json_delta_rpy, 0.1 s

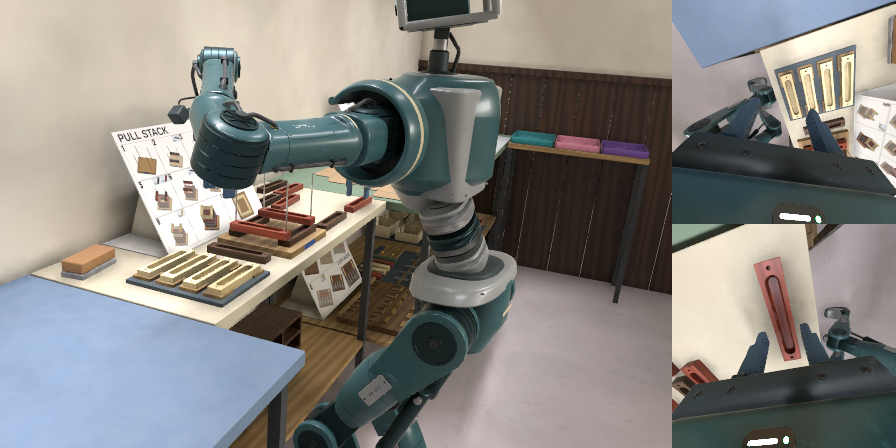R 404 -424 45, 0 0 -100, -100 -10 0, 45. L 290 330 225, 0 0 -100, 93 -37 0, 66. Base. Camera -401 1114 493, 47 -83 -30, -86 -51 6

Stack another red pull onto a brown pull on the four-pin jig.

{"right": {"position": {"x": 0.3, "y": 1.0, "z": -4.0}, "rotation": {"roll": 0.0, "pitch": 0.0, "yaw": 0.5}}}
